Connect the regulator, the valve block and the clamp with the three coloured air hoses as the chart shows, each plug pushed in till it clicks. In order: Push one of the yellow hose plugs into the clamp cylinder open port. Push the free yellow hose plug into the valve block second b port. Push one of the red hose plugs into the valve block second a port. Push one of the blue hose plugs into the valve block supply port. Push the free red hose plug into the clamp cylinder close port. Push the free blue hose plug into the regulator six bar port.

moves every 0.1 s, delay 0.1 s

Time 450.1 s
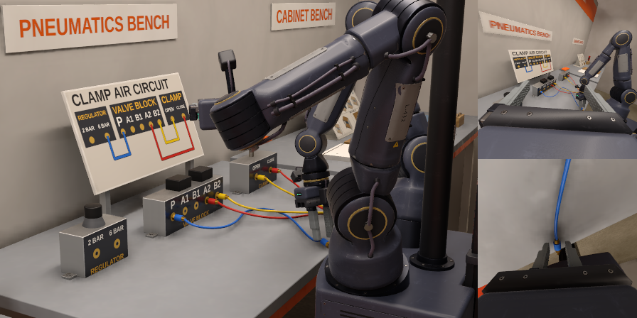C513 R552639640514597479584500554031e574510653 L495543549493507600600494508110e565506518

R502506499
R501505499
R501503499
R501503499
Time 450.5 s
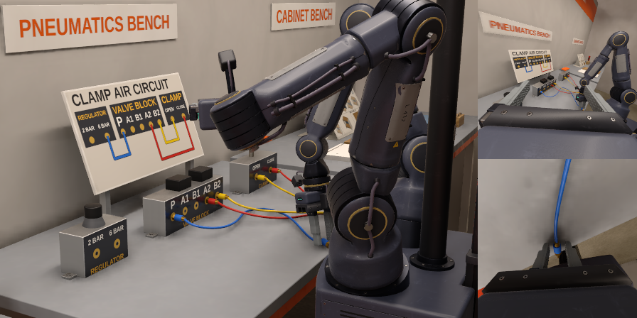C513 R552642640514597479584500554031e571512653 L495543549493507600600494508110e565506518

hold
R501500500
R501500501500500500469
hold
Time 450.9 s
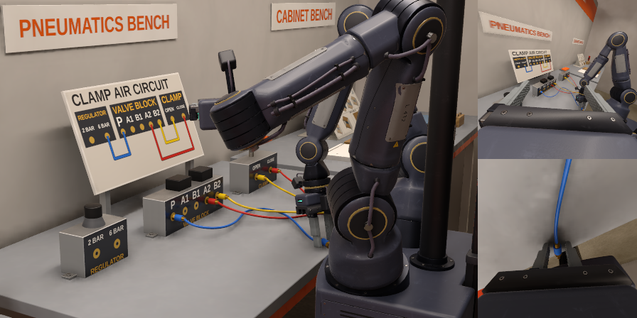C513 R552643640514597479584500554031e570512654 L495543549493507600600494508110e565506518

R501499500
hold
hold
hold
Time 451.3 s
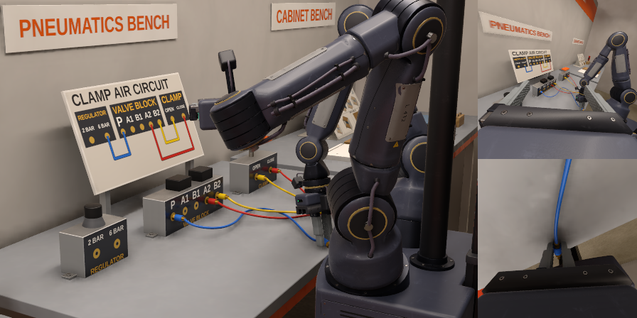C513 R552643640514597479584500554014e571512654 L495543549493507600600494508110e565506518

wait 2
R496488498500503500500
R490477495500506500500
R487473493500512499500e521489488 L502499500
R485476493500517498500
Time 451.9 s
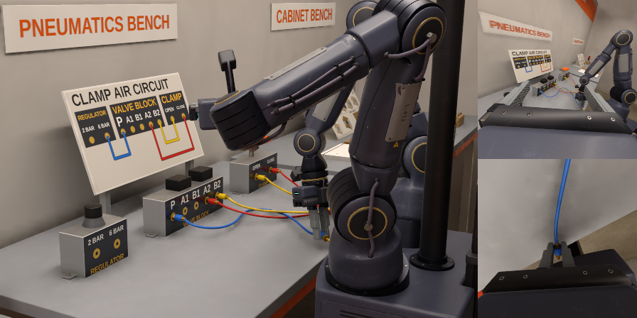C513 R549636638512597479587500549014e575510652 L495543549493507600600494508110e565506518

R482480492500518498500
R479484491499519499500
R477488489499519499500
R477491489499519498500
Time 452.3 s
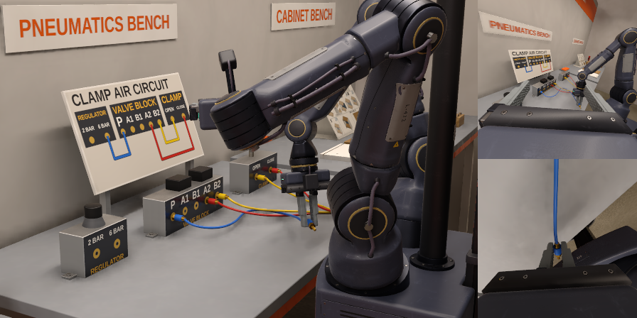C513 R541628635508596475597497523014e580507648 L495543549493507600600494508110e565506518

R476494489499519498500
R475496489499518499500
R474498488499519499500
R473499488499519499500e485504486
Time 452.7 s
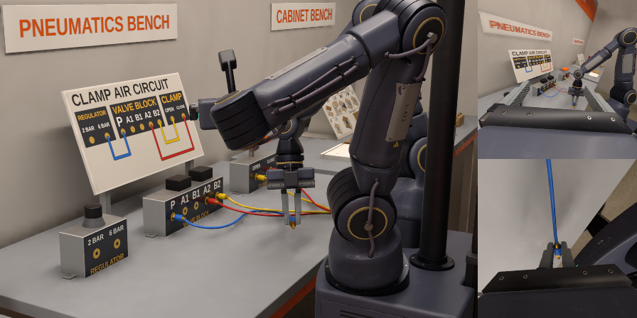C513 R530626630504596472600495495014e576508645 L495543549493507600600494508110e565506518

R473500488499519499500e485504486
R474501489499519499500e486504488
R475501489498519500500e487504489
R475500489498519500500
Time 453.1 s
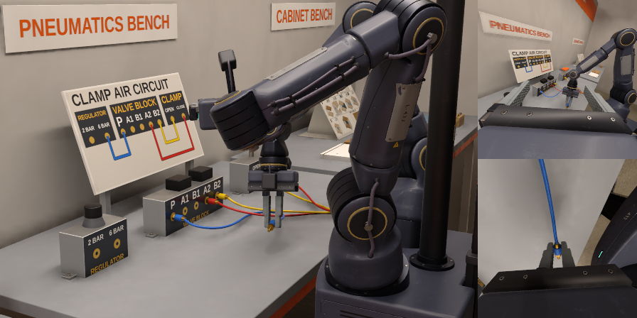C513 R518626625498596471594492467014e570509639 L495543549493507600600494508110e565506518

R473500489498519500500
R474500490498519500500
R474500489498519500500
R474500489499519500500
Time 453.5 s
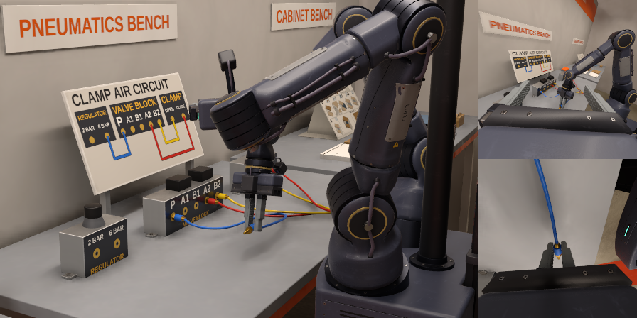C513 R506627620489595470581491442014e564512634 L495543549493507600600494508110e565506518

R474500489499519500500
R475500490498518500500
R475500490498519500500
R474500490498519500500e490508479
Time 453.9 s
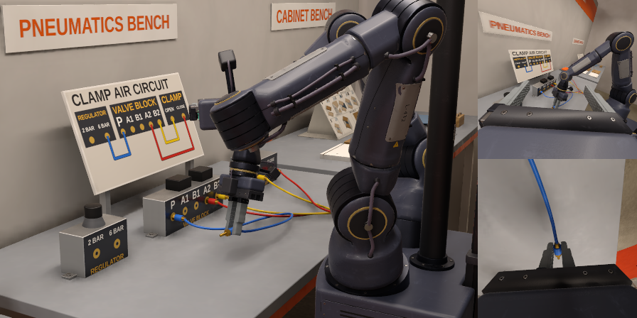C513 R495627615482594472562488422014e559514628 L495543549493507600600494508110e565506518

R475500490498519501500e491509478
R474500489498519501500
R474499489498519501500
R474499491498519501500
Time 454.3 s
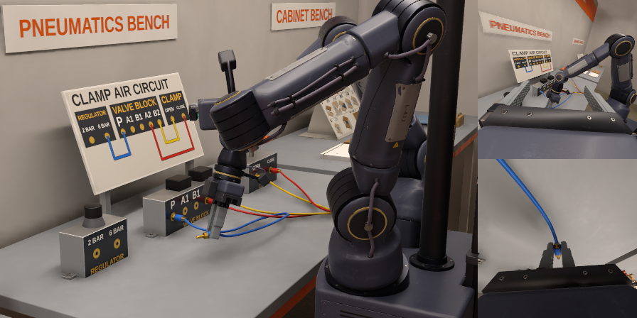C513 R483628611474593475537486408014e555518618 L495543549493507600600494508110e565506518

R475500490499518501500
R474500490499519501500
R474500490498519502500
R474500491498519502500
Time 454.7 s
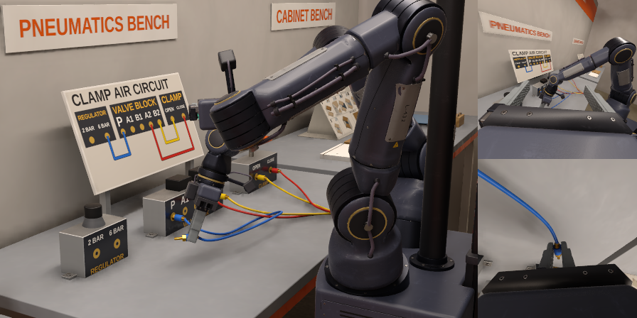C513 R471628606467593482511485402014e551524608 L495543549493507600600494508110e565506518

R474501493499519502500
R474501493499519502500
R473503494498520502500
R473504497498519502500e490528475
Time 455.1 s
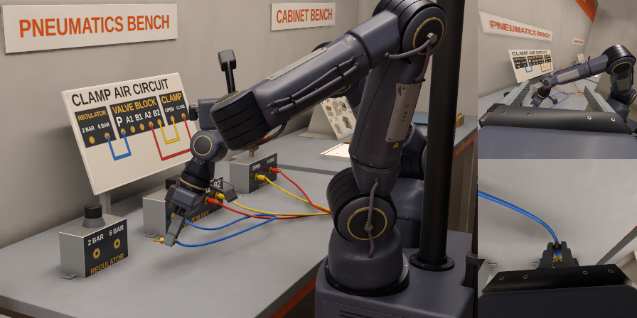C513 R459629603461592490483482403014e548532598 L495543549493507600600494508110e565506518

R475506501499518502500e489529479
R476507503499518502500
R480509507499515502500
R484508508500510501500
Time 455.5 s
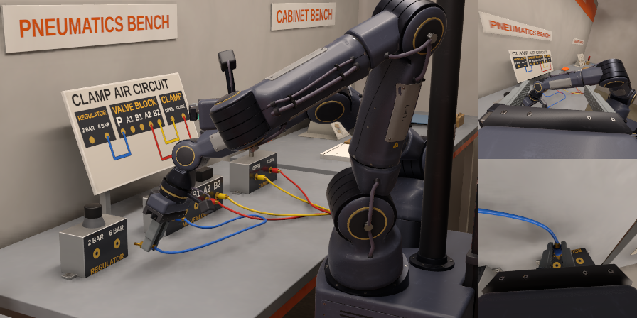C513 R448632603458591500458480411014e543544590 L495543549492507600600494508110e565506518

R491505506500505501500
hold
hold
hold
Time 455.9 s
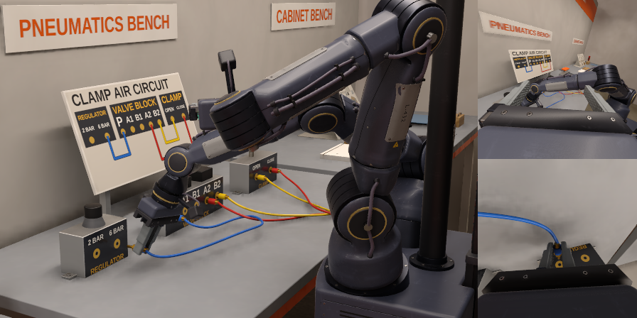C513 R445634605457590502453480414014e540549589 L495543549493507600600494508110e565506518

hold
R494499504500501500500
R488499507
R487499508
R489498507
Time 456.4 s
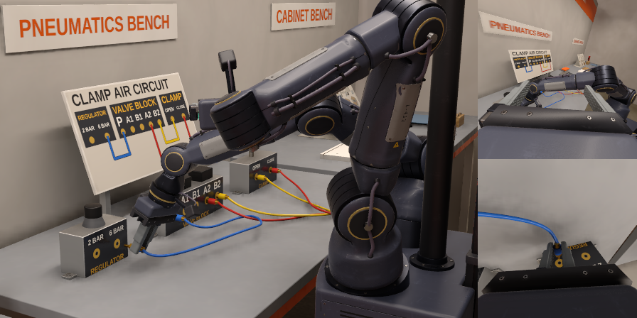C513 R442634607458591503452480414014e538551591 L495543549493507600600494508110e565506518

R490498506
R490499506500501501500
R490500506
R490499507
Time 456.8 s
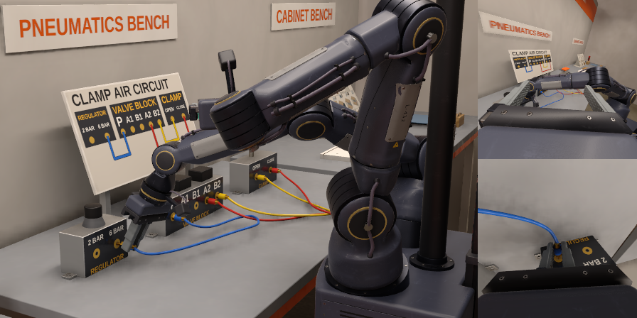C513 R437634610457590503452480415014e535554594 L495543549493507600600494508110e565506518

R488499507
R489499507
R490499507
hold
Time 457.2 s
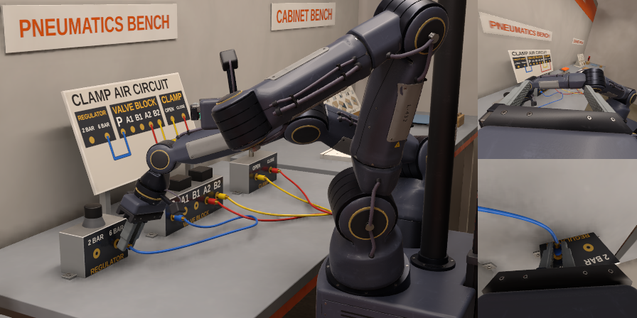C513 R435634611459591503451480415014e532556597 L495543549493506600600495508110e565506518

hold
R496499503
R499499502
R501499501
R503499500
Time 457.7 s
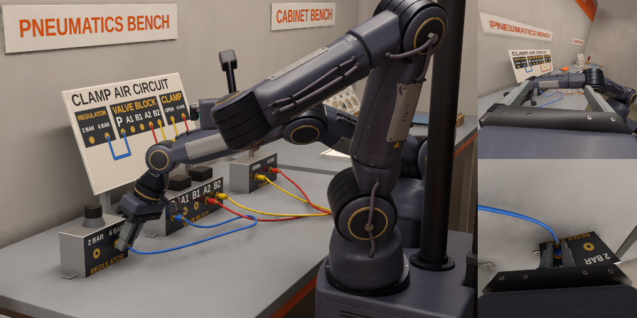C513 R434634611458591503452480415014e532556596 L495543549493506600600494508110e565506518

R503499499
hold
hold
R503499500500500500516
hold
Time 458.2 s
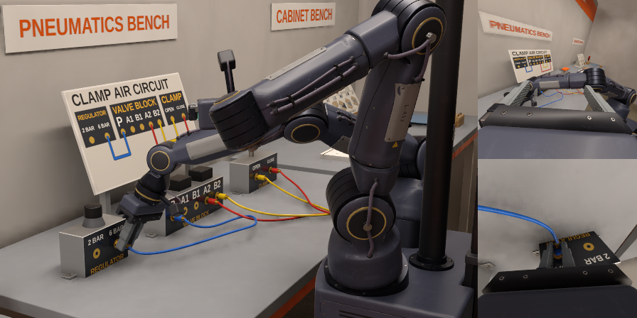C513 R434634611457590503452480415014e533555596 L495543549493507600600494508110e565506518

hold
hold
hold
hold
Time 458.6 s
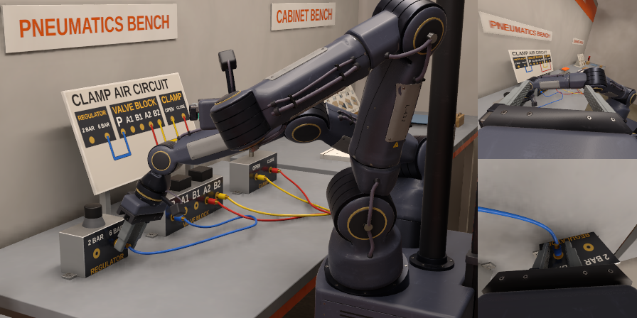C513 R435634611457590503452480415030e533555596 L495543549493507600600494508110e565506518

R506491500
R513476499e512483493
R522462494e521473488
R530457489e529467485
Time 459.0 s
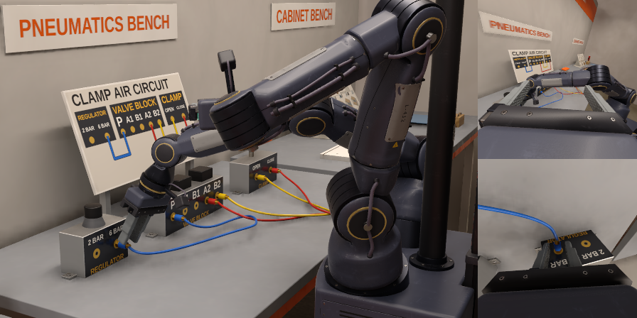C513 R438628610457590503452480415030e535552594 L495543549493507600600494508110e565506518

R534459483e534468483
R536464479e536472481
R535471477e535478482
R530478480e530484485
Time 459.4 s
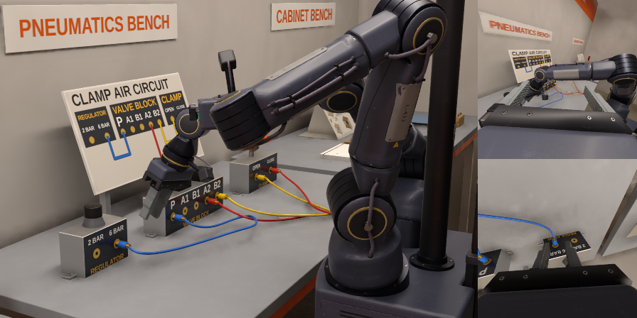C513 R452611602457590503452480415030e550538587 L495543549493507600600494508110e565506518

R520486487e520491490
R510493494
hold
R501499500
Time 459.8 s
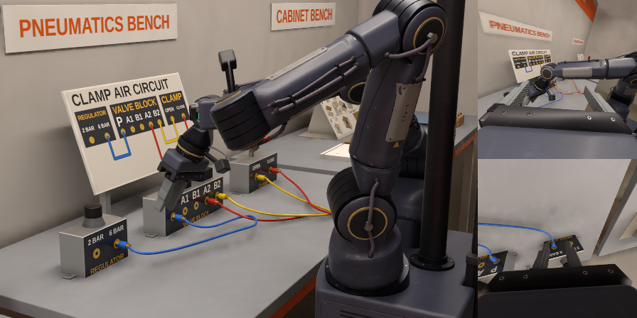C513 R459606598457590503452480415030e559533583 L495543549493507600600494508110e565506518

hold
hold
hold
hold
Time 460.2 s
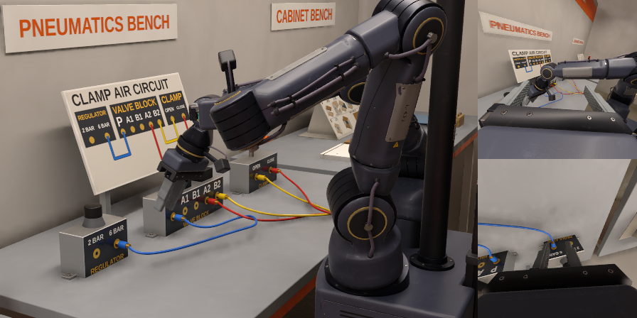C513 R459606597457590503452480415030e559533583 L495543549493507600600494508110e565506518

hold
hold
hold
hold
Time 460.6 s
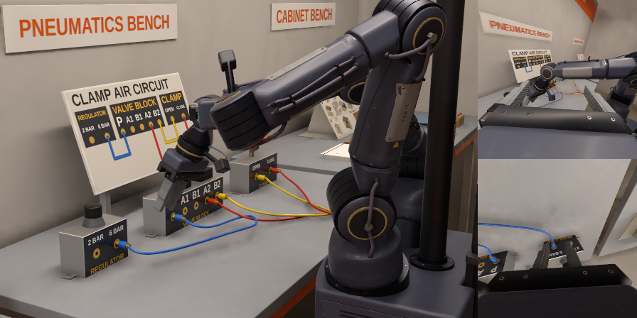C513 R459606597457590503452480415030e559533583 L495543549493507600600494508110e565506518

done
